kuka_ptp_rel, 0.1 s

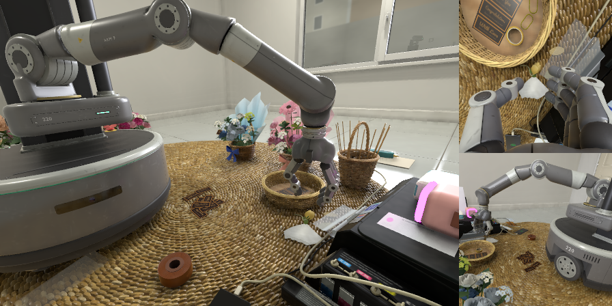R joints -42 76 2 49 -16 63 5, 589 509 111, -2 4 -100, 94 33 0, 44, tips 0 -35 175, 30 33 178, 0 33 178, -30 33 178. Torso joints 130. Camera 863 -30 430, -73 61 -31, 66 75 -6

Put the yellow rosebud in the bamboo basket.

PTP_REL {A1 -0.10, A2 0.78, A3 -0.01, A4 -0.72, A5 0.02, A6 -0.06, A7 0.09}
GRIP(45.7)
